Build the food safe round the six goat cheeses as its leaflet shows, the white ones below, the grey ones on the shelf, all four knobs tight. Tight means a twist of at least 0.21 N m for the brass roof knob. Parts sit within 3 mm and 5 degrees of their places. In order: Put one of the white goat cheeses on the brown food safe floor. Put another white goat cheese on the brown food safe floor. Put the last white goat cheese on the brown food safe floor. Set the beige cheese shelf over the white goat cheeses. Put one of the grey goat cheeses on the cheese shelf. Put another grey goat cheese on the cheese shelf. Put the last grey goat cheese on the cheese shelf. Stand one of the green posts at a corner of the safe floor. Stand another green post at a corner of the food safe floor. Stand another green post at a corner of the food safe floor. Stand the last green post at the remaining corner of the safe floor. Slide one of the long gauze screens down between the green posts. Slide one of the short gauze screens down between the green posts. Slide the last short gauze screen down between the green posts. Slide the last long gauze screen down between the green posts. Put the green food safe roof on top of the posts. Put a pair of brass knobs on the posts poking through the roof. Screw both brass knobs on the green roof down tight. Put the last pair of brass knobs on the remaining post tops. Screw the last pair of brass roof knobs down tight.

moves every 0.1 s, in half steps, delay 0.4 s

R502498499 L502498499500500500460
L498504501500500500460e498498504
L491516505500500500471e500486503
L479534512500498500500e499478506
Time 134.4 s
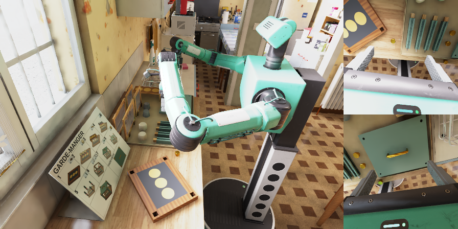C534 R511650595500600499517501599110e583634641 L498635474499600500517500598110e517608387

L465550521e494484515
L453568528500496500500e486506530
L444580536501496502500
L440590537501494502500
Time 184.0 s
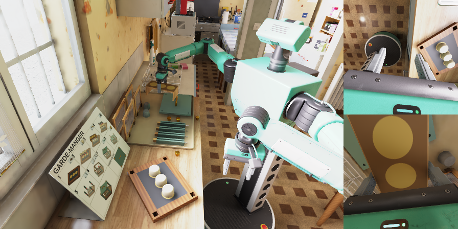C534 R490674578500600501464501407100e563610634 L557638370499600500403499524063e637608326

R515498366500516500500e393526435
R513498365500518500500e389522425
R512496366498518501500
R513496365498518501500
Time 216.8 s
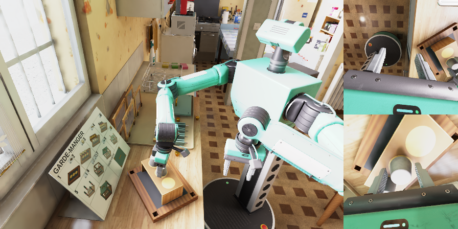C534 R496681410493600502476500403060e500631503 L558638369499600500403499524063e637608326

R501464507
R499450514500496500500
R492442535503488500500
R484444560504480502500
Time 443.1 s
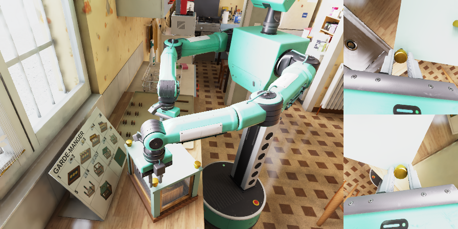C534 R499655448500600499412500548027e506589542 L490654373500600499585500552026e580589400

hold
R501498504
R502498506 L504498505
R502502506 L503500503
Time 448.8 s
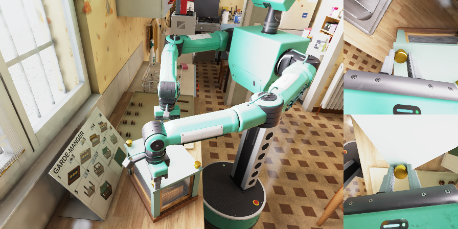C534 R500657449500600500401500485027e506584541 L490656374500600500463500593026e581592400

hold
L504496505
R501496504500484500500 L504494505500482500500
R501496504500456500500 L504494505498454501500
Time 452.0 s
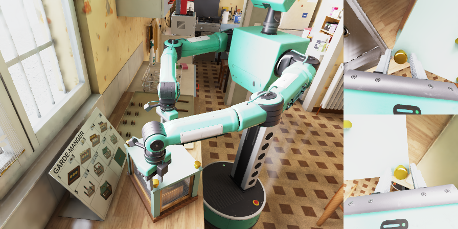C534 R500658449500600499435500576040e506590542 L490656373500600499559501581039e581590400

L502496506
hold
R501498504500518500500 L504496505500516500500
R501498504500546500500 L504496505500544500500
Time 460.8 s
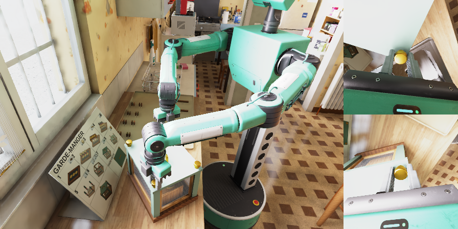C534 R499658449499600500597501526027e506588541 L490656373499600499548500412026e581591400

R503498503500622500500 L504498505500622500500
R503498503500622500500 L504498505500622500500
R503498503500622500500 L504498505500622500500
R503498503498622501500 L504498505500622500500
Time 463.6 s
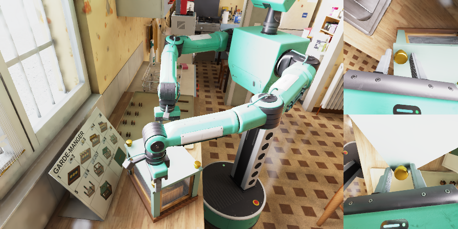C534 R500658448500600500401500485040e506585541 L490657373500600500462500593039e581592400

R501498502500388500500 L504496505500390500500
R501498502500382500500 L504496505497382500500
R503498503500380500500 L503496503497380500500
R502498506500378500500 L503498503498378501500
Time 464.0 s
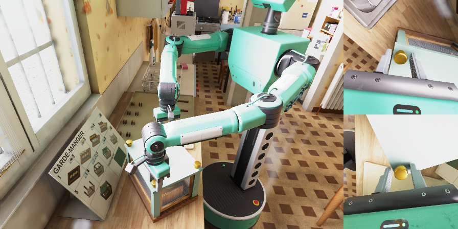C534 R500658449500600500410500457040e506585541 L490657373500600500437500577039e580592400

R501498504500378500500 L504498505501378502500
R501498504500380500500 L504498505500378500500
R503498503500378500500 L503496503498378501500
R501498504500378500500 L501496504498380501500
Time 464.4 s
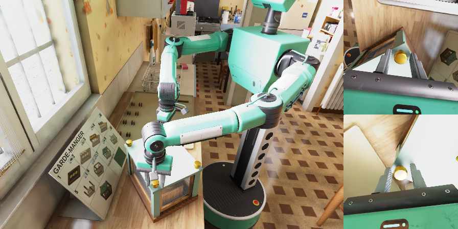C534 R500658449500600500486500401040e506587541 L490657373500600499400500491039e581592400

R501498504500378500500 L504496505498378501500
R503498503500380500500 L504496505500378500500
R503498503500378500500 L504496505500378500500e490496513
R501498502500380500500 L502498506498380501500
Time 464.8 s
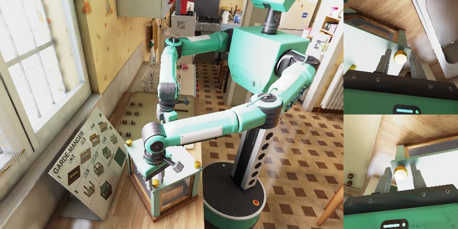C534 R500658449500600501568501427040e506588541 L490657373500600499444499417039e581592400

R500498503500378500500 L503496503498378501500
R501498504500378500500 L504498505500378500500
R501498504500378500500 L504498505500378500500
R503498503500378500500 L504498505500378500500
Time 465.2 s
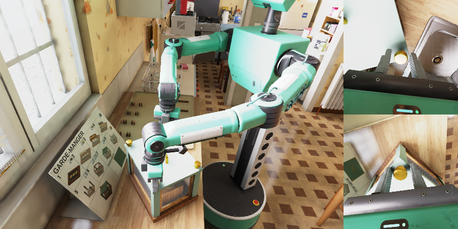C534 R500658448499600501600501506040e506588541 L490656373499600499529499404039e581591400

R501498504500378500500 L503496503498378501500
R501498504500378500500 L503496503498378501500
R501498504500378500500 L504496505500378500500
R503498503500378500500 L504498505500378500500
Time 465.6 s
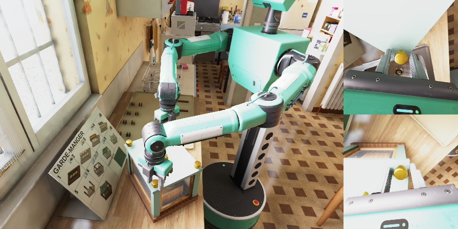C534 R500658448499600500558501581040e506589542 L490657373500600500592500462039e581591400

R501498502500378500500 L504498505500378500500
R500498503501378502500 L504498505500378500500
R501498504501382502500 L504496505500382500500
R503496503500398500500 L504496505500398500500
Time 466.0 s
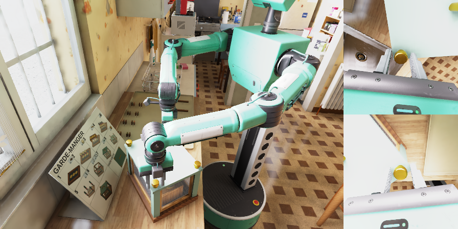C534 R500658449499600499474501596040e506589542 L490657373499600499588501548039e581591400

R503496503500422500461 L502496506500422500461
R501498504500456500500 L504496505500454500500
R501498504500484500500
hold
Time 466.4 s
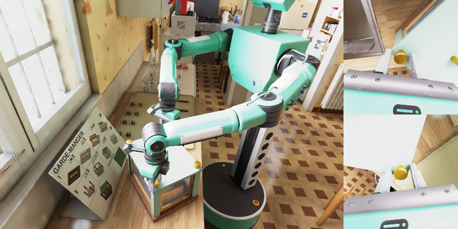C534 R500658448500600499411500545040e506590542 L490657373500600499524501597039e581591400

R501498504500506500500 L504496505500506500500
R501498504500530500500 L504496505500530500500
R501498504500560500500 L504496505500560500500
R501498504500590500500 L504496505500590500500
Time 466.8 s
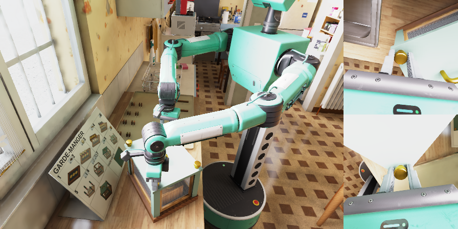C534 R500658448500600499403500526027e506590542 L490657373500600500504500600026e581591400

R501498504500612500500 L503498503500612500500
R501498504500620500500 L503498503500620500500
R501498504500622500500 L504498505500620500500
R501500504500622500500 L504498505500620500500
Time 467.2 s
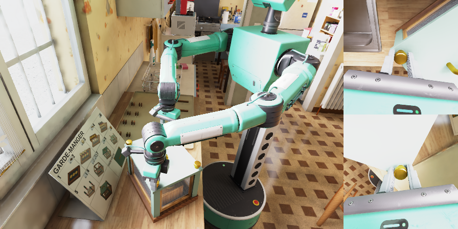C534 R500658448500600499415500553027e506590542 L490657373500600499533501595026e581591400

R501500504500622500500e504498492 L504498505500622500500
R503500503500620500500 L503498503500622500500e487500513
R503500503500622500500 L503498503500622500500
R503500503500622500500 L503498503499620498500
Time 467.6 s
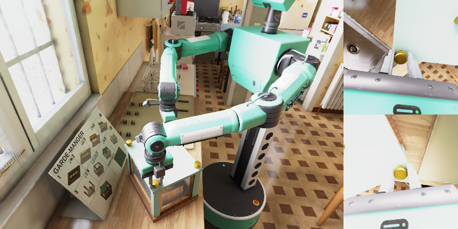C534 R500658449499600499498501600027e506590542 L490657373500600499597501525026e581591400

R503500503500620500500 L503498503500620500500
R503500503499620498500 L501498504500622500500
R503500503499622498500 L501498504500624500500
R503500503500622500500 L501498504500622500500
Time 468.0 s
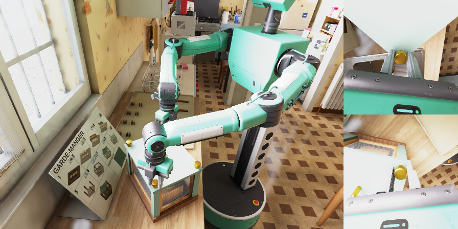C534 R499658449499600500569501572027e506588541 L490657373499600499587500450026e581591400

R503500503500622500500 L502498506500622500500
R503500503500620500500 L504498505500620500500
R503500503499622498500 L504498505500622500500
R503500503497620500500 L502498506500622500500
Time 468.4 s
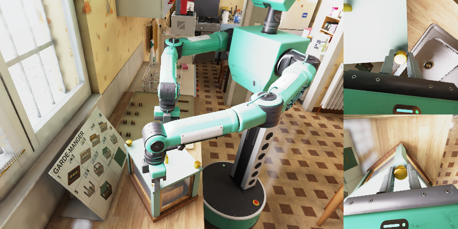C534 R499658449499600500598501481027e506588541 L490657373499600499505499400026e581591400

R503500503498622501500 L502498506502622499500
R503500503500622500500 L502498506502622499500
R503500503499622498500e504496492 L502498506502622499500
R503500503499622498500 L504498505500622497500
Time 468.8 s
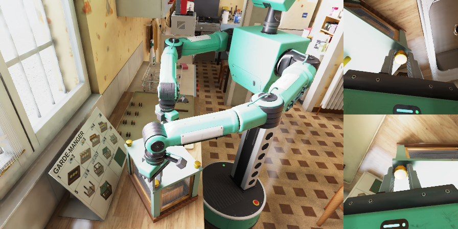C534 R499658449500600500548500412027e506588541 L490657373499600499426499433026e581592400

R503500503500622500500 L504498505499622498500
R503500503498620501500 L504498505499620498500
R503500503498618501500 L504498505500618497500
R503500503497602500500 L504498505500602497500
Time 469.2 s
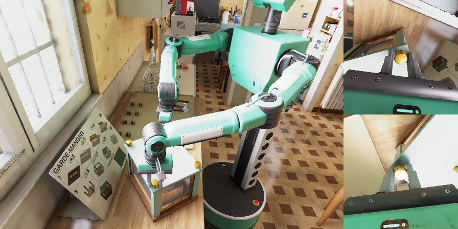C534 R499658449500600500462500408027e506586541 L490657373499600500401499516026e581592400

R503500503497578500500 L504498505499580498500
R503500503500544500500 L504498505500546500500
R503500503500518500500
hold
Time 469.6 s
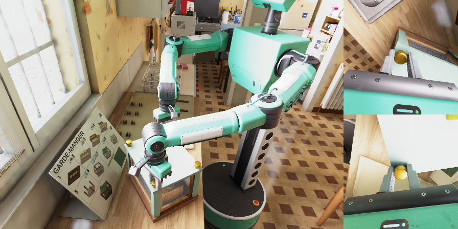C534 R499658449500600500406500466027e506585541 L490657373500600500445500583026e580592400

hold
R503500503500498500514 L504498505500500500514
R503500503500498500513 L504498505500500500513
hold
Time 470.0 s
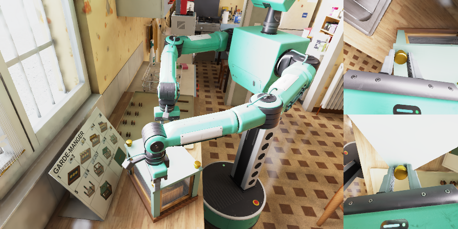C534 R499658449500600500401500486027e506585541 L490657373500600500463500593026e580592400

hold
R503496503498494501500 L503496503500494500500
R503496503498472501500 L501496504500470500500
R501496504500446500500 L502496506498440501500
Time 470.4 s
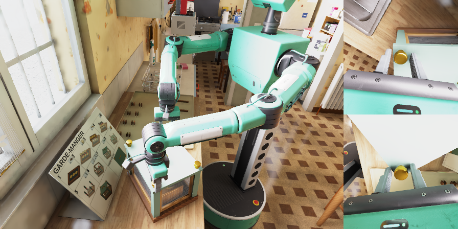C534 R500659449500600500401500486040e506585541 L490657373500600500463500593039e581593400

R501498504500418500500 L502496506498410501500
R500498503500398500500 L504496502500392500500
R503498503500390500500 L504496505500380500500
R503498503500388500500 L504498505500378500500
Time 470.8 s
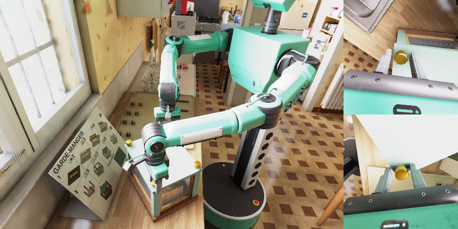C534 R500659449500600499404499472040e506585541 L490657373500600500449500586039e580593400

R501500504501388502500 L504498505498380501500
R501498504501388502500 L503496503498378501500
R503498503500388500500 L503496503500378500500
R503498503500390500500 L504496505500380500500
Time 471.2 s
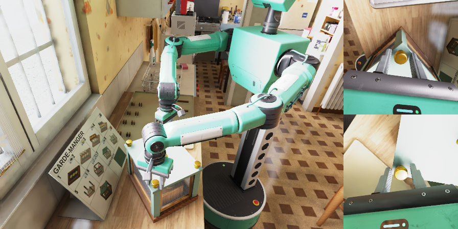C534 R500659449500600500447500415040e506586541 L490657374500600500403500524039e581592400

R500498503500390500500 L502498506498380501500e488496510
R501498504500388500500 L504496505498378501500
R503498503500386500500 L503496503500378500500
R503498503500388500500 L504498505500378500500
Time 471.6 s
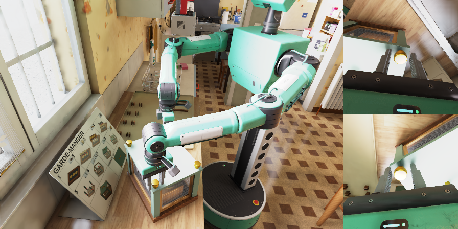C534 R500659449500600500536500407040e506588541 L490657373500600500427500432039e581593400

R500496503500390500500 L502498506498378501500
R501498504500388500500 L504496505498378501500
R503498503500386500500 L504496505500378500500
R503498503500386500500 L504498505500378500500
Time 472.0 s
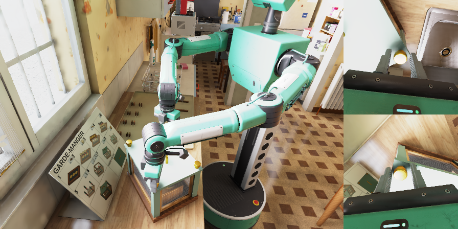C534 R500659449499600500593501462040e506588541 L490657374500600500507500400039e580591400

R501498504500390500500 L503498503500380500500
R501498504500388500500 L503498503500376500500
R501498504500390500500 L504496505500378500500
R501498504500388500500 L504496505497378500500
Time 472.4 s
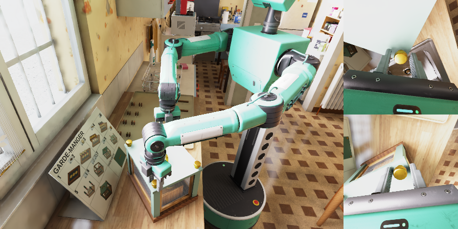C534 R500658448499600500591501542040e506589541 L490657374500600499582500442039e581591400

R501498504500386500500 L504496505497378500500
R501498502500388500500 L502496506500380500500
R500498503500390500500 L504498505500380500500
R503498503501392502500 L504498505500382500500
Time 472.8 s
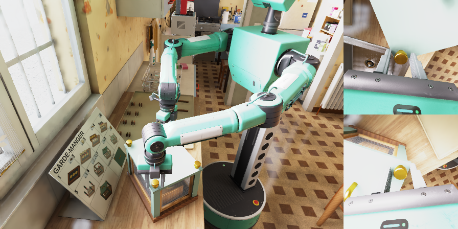C534 R500659449499600500541501591040e506589542 L490657373500600500599500517039e580591400

R501498504501406502500 L504498505498398501500
R503498503500428500461 L503496503498420501461
R501498504500458500500 L503496503500454500500
hold
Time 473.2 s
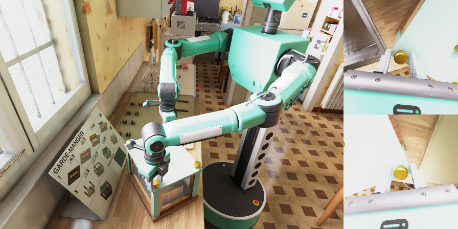C534 R499659449500600499462500592040e506590542 L490657373500600499550500587039e580591400

hold
R500498503500504500500 L504496505500506500500
R500498503500524500500 L504496505500528500500
R501498504500546500500 L504496505500556500500
